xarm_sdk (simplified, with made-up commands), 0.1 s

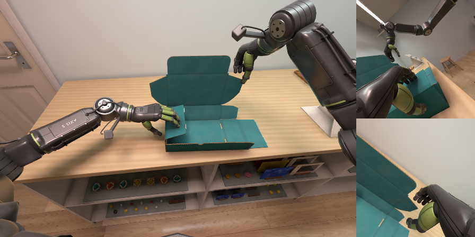R 630 -99 1093, 3 1 -100, 96 27 3, 50, tips 15 15 124, 21 79 125, 4 80 125, -13 80 122, -27 82 109. L 465 131 935, 15 -58 -80, -20 78 -60, 69, tips 15 -5 125, 21 -88 125, 5 -90 125, -12 -89 122, -27 -90 109. Base. Head 12 46. Camera 103 18 1382, 68 14 -72, 20 -98 0
right.set_servo_cartesian([630.2, -98.9, 1093.0, 178.1, 0.0, 105.6])
right.set_gripper_position(439)
right.move_thumb(15.2, 14.6, 124.2)
right.move_index(20.7, 78.7, 125.3)
right.move_middle(3.6, 79.7, 125.4)
right.move_ring(-12.5, 79.6, 121.5)
right.move_little(-27.4, 81.9, 109.1)
left.set_servo_cartesian([465.3, 130.9, 935.1, -143.1, 0.1, -165.8])
left.set_gripper_position(609)
left.move_thumb(15.1, -5.2, 124.5)
left.move_index(20.9, -88.4, 125.5)
left.move_middle(4.6, -89.6, 125.4)
left.move_ring(-12.4, -89.3, 122.0)
left.move_little(-27.3, -90.2, 108.9)
base.move(0.0, 0.0, 0.0)
head.move(11.5, 45.9)

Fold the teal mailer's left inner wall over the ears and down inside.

right.set_servo_cartesian([640.1, -96.5, 1090.2, 177.0, 0.2, 105.9])
right.set_gripper_position(438)
right.move_thumb(15.3, 14.4, 124.3)
right.move_index(20.6, 78.8, 125.4)
right.move_ring(-12.5, 79.7, 121.6)
right.move_little(-27.4, 81.7, 109.1)
left.set_servo_cartesian([465.1, 130.7, 934.4, -143.3, 0.0, -165.8])
left.set_gripper_position(604)
left.move_thumb(15.2, -5.0, 124.5)
left.move_index(20.8, -88.0, 125.4)
left.move_middle(4.6, -87.6, 125.4)
left.move_ring(-12.4, -89.5, 122.0)
left.move_little(-27.3, -90.8, 108.9)
base.move(0.0, -0.1, 0.0)
